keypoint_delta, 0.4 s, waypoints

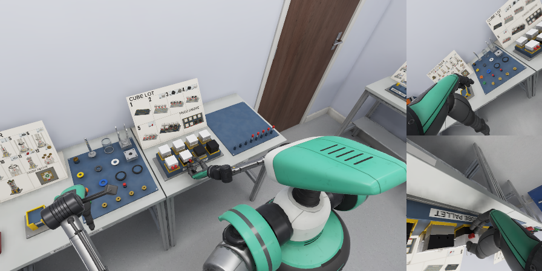R 1 945 714, -61 0 80, -41 86 -31, 26, tips 15 26 124, 23 69 126, 7 67 125, -10 41 65, -21 40 59. L -310 684 324, 0 100 -1, 51 -1 -86, 96, tips 15 12 123, 21 -106 124, 4 -106 125, -13 -107 122, -28 -104 102. Base. Camera 1017, 4 72 69, 100 -6 0

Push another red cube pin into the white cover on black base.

R533484498520533513520521509t500500500i501498499m500500500r500499501l500500499 L501500500499501502498499501 B500500500
